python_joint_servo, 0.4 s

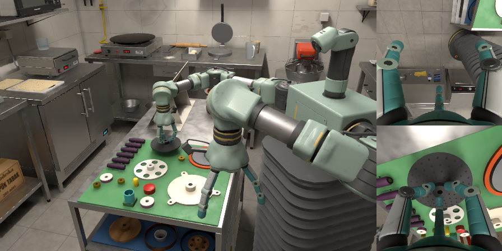R joints 88 64 -89 85 -126 108 62, 502 -466 67, 0 0 -100, -24 97 0, 24, tips 0 -18 146, 17 10 146, -19 11 147. L joints 120 40 -96 91 -114 130 -85, 490 234 304, 0 0 -100, 0 -100 0, 142, tips 0 82 147, 71 -41 147, -71 -41 147. Torso joints 375. Base. Camera 713 754 779, -23 -86 -46, -96 27 -3
right.servo_j([1.527, 1.122, -1.547, 1.476, -2.191, 1.881, 1.077])
right.gripper.move(0.024)
right.move_thumb(0.000, -0.018, 0.146)
right.move_index(0.017, 0.010, 0.146)
right.move_middle(-0.019, 0.011, 0.147)
left.servo_j([2.097, 0.706, -1.668, 1.591, -1.982, 2.264, -1.475])
left.gripper.move(0.142)
left.move_thumb(0.000, 0.082, 0.147)
left.move_index(0.071, -0.041, 0.147)
left.move_middle(-0.071, -0.041, 0.147)
torso.move(0.375)
base.move(0.000, 0.000, 0.000)

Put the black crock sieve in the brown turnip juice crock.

right.servo_j([1.769, 1.286, -1.594, 1.598, -2.258, 2.151, 0.889])
right.gripper.move(0.009)
right.move_thumb(0.000, 0.002, 0.136)
right.move_index(-0.007, -0.002, 0.131)
right.move_middle(0.007, -0.006, 0.130)
